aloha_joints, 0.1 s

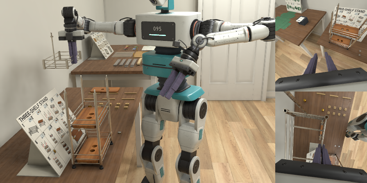R joints 94 79 -74 112 -81 109 6, 371 -401 383, 0 0 -100, -47 88 0, 4. L joints 114 77 -118 132 67 -48 37, 472 233 322, 57 -29 -77, -46 -89 0, 32. Torso joints 407. Base. Camera 1511 841 729, -77 -56 -31, -57 82 -4
[1.984, 1.340, -2.060, 2.312, 1.177, -0.844, 0.650, 0.25, 1.646, 1.384, -1.283, 1.952, -1.419, 1.904, 0.102, 0.03, 0.407, 0.000, 0.000, 0.000]

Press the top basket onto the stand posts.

[1.980, 1.344, -2.063, 2.312, 1.171, -0.839, 0.651, 0.25, 1.699, 1.244, -1.310, 1.939, -1.402, 1.908, 0.225, 0.00, 0.408, 0.000, 0.000, 0.000]
